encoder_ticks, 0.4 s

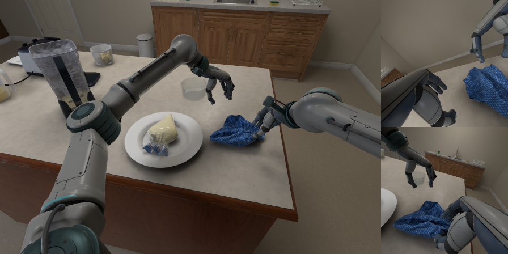R joints 117 11 64 78 -60 -42 65, 600 150 1002, -14 39 -91, 95 32 -1, 40, tips 15 20 122, 21 75 123, 4 75 123, -13 76 120, -28 77 107. L joints 89 55 106 62 -47 -81 -6, 668 315 1010, 0 -18 -98, -82 57 -10, 48, tips 15 -16 122, 21 -80 123, 4 -78 123, -12 -79 119, -28 -82 106. Torso joints 758. Camera 117 49 1420, 59 44 -68, 59 -81 0
3376,2174,2778,2938,1362,1574,2784,40,15,20,122,21,75,123,4,75,123,-13,76,120,-28,77,107,3059,2671,3253,2752,1510,1128,1985,48,15,-16,122,21,-80,123,4,-78,123,-12,-79,119,-28,-82,106,758

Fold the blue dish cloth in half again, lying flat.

3382,2159,2756,2949,1339,1601,2816,40,15,20,121,21,76,123,4,75,122,-13,76,120,-27,77,107,3095,2714,3197,2851,1432,1192,2224,44,15,-19,121,21,-78,123,4,-77,123,-12,-78,119,-28,-80,107,756
